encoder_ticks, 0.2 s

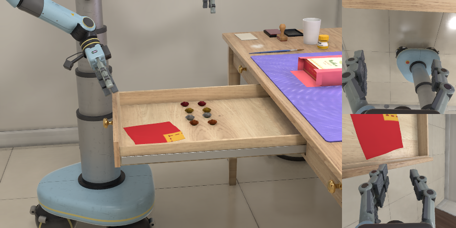R joints -63 16 123 -47 -55 38, 66 -439 795, 34 -62 -70, -5 -76 65, 40. L joints 26 0 89 0 -114 0, 500 241 896, 0 0 -100, 0 -100 0, 104. Torso joints 519. Camera 91 -2151 1355, 9 93 -36, 99 -10 -2
1326,2231,3444,1517,1417,2476,40,2347,2048,3057,2047,751,2047,104,519

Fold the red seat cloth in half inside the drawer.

1379,2342,3472,1756,1349,2377,40,2347,2048,3056,2048,751,2047,104,519
